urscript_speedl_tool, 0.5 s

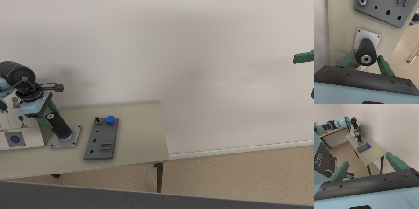R 308 168 250, -86 41 30, 31 -4 95, 110. L -422 460 367, 0 100 0, 15 0 -99, 67. Base. Head 4 46. Camera 602, 0 72 69, 100 0 0

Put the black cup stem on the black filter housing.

speedl(in_tool([0.000, 0.000, 0.000, 0.00, 0.00, 0.00]), a=5) # right
rq_move(0) # right
speedl(in_tool([-0.001, 0.001, -0.019, 0.00, 0.00, 0.00]), a=5) # left
rq_move(98) # left
set_base([0.000, 0.000, 0.000])
set_head([0.00, 0.00])
